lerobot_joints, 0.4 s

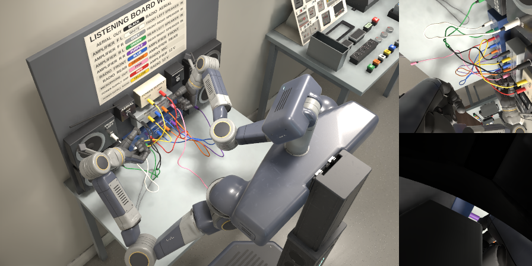R joints -34 74 74 69 -38 -99 77, 628 -67 228, 28 88 -39, 1 -41 -91, 5, tips 17 33 106, 18 61 108, 6 45 63, -10 44 56, -22 42 51. L joints 57 61 -41 90 111 -101 139, 476 190 412, 22 -97 13, 10 15 98, 12, tips 18 -28 106, 17 -67 108, 6 -44 74, -10 -40 66, -21 -39 59. Torso joints 571. Base. Camera -272 718 1571, 42 -45 -79, -71 -70 2
{"right_j1.pos": -34.5, "right_j2.pos": 74.0, "right_j3.pos": 74.4, "right_j4.pos": 68.6, "right_j5.pos": -38.4, "right_j6.pos": -98.6, "right_j7.pos": 76.8, "right_grip.pos": 5, "right_thumb_x.pos": 17.2, "right_thumb_y.pos": 32.8, "right_thumb_z.pos": 106.5, "right_index_x.pos": 18.1, "right_index_y.pos": 61.2, "right_index_z.pos": 108.5, "right_middle_x.pos": 6.2, "right_middle_y.pos": 44.8, "right_middle_z.pos": 62.7, "right_ring_x.pos": -10.1, "right_ring_y.pos": 43.6, "right_ring_z.pos": 55.6, "right_little_x.pos": -22.4, "right_little_y.pos": 41.6, "right_little_z.pos": 50.9, "left_j1.pos": 57.1, "left_j2.pos": 61.4, "left_j3.pos": -41.2, "left_j4.pos": 89.6, "left_j5.pos": 110.5, "left_j6.pos": -101.2, "left_j7.pos": 139.5, "left_grip.pos": 13, "left_thumb_x.pos": 17.5, "left_thumb_y.pos": -27.9, "left_thumb_z.pos": 106.5, "left_index_x.pos": 17.4, "left_index_y.pos": -66.6, "left_index_z.pos": 107.8, "left_middle_x.pos": 6.1, "left_middle_y.pos": -43.6, "left_middle_z.pos": 73.8, "left_ring_x.pos": -9.9, "left_ring_y.pos": -40.2, "left_ring_z.pos": 65.9, "left_little_x.pos": -21.5, "left_little_y.pos": -39.2, "left_little_z.pos": 59.4, "t1.pos": 571.2, "forward.pos": 0.0, "left.pos": 0.0, "turn_left.pos": 0.0}

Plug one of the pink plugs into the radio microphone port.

{"right_j1.pos": -36.9, "right_j2.pos": 73.2, "right_j3.pos": 75.1, "right_j4.pos": 72.1, "right_j5.pos": -37.8, "right_j6.pos": -97.2, "right_j7.pos": 78.2, "right_grip.pos": 7, "right_thumb_x.pos": 17.2, "right_thumb_y.pos": 31.6, "right_thumb_z.pos": 106.2, "right_index_x.pos": 18.2, "right_index_y.pos": 61.9, "right_index_z.pos": 107.6, "right_middle_x.pos": 6.2, "right_middle_y.pos": 44.8, "right_middle_z.pos": 62.8, "right_ring_x.pos": -10.2, "right_ring_y.pos": 43.7, "right_ring_z.pos": 55.5, "right_little_x.pos": -21.5, "right_little_y.pos": 42.0, "right_little_z.pos": 50.4, "left_j1.pos": 57.1, "left_j2.pos": 61.4, "left_j3.pos": -41.2, "left_j4.pos": 89.6, "left_j5.pos": 110.6, "left_j6.pos": -101.2, "left_j7.pos": 139.5, "left_grip.pos": 13, "left_thumb_x.pos": 16.8, "left_thumb_y.pos": -27.7, "left_thumb_z.pos": 106.6, "left_index_x.pos": 17.3, "left_index_y.pos": -66.5, "left_index_z.pos": 107.7, "left_middle_x.pos": 6.2, "left_middle_y.pos": -43.2, "left_middle_z.pos": 73.7, "left_ring_x.pos": -9.9, "left_ring_y.pos": -40.2, "left_ring_z.pos": 65.7, "left_little_x.pos": -21.3, "left_little_y.pos": -38.7, "left_little_z.pos": 59.0, "t1.pos": 571.1, "forward.pos": 0.0, "left.pos": 0.0, "turn_left.pos": 0.0}
